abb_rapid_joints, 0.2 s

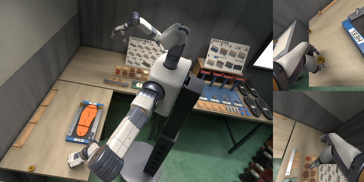R joints 72 62 -43 112 -112 94 -141, 538 -317 432, 0 0 -100, 100 0 0, 96, tips 15 -12 123, 21 106 124, 4 106 125, -13 107 122, -28 104 102. L joints -6 89 -54 117 -3 -47 121, 320 482 23, -1 0 -100, -83 -56 1, 27, tips 15 -17 124, 15 -77 126, 6 -43 74, -10 -40 66, -21 -39 59. Torso joints 815. Camera -39 786 1066, 22 -70 -68, -89 -43 16
T_ROB_R: MoveAbsJ [72.4,62.3,-43.2,112.3,-112.3,94.4,-140.8], vmax, fine, tool0;
T_ROB_R: g_MoveTo 96.0;
T_ROB_R: Set_thumb [15.0,-12.0,123.1];
T_ROB_R: Set_index [21.1,105.6,124.2];
T_ROB_R: Set_middle [4.0,106.2,125.3];
T_ROB_R: Set_ring [-12.5,106.7,121.6];
T_ROB_R: Set_little [-28.1,104.4,102.2];
T_ROB_L: MoveAbsJ [-6.3,89.2,-54.0,116.6,-2.8,-46.8,120.6], vmax, fine, tool0;
T_ROB_L: g_MoveTo 27.4;
T_ROB_L: Set_thumb [15.2,-17.5,124.4];
T_ROB_L: Set_index [15.1,-76.6,125.5];
T_ROB_L: Set_middle [6.2,-43.2,73.9];
T_ROB_L: Set_ring [-10.1,-40.4,65.9];
T_ROB_L: Set_little [-21.0,-39.0,59.3];
Set_torso [814.7];

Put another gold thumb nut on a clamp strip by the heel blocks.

T_ROB_L: MoveAbsJ [-6.3,88.5,-54.1,115.9,-3.2,-46.8,120.4], vmax, fine, tool0;
T_ROB_L: Set_thumb [15.0,-17.6,124.4];
T_ROB_L: Set_index [15.0,-76.5,125.5];
T_ROB_L: Set_middle [6.2,-43.3,73.6];
T_ROB_L: Set_ring [-10.1,-40.4,65.7];
T_ROB_L: Set_little [-20.8,-39.0,59.4];
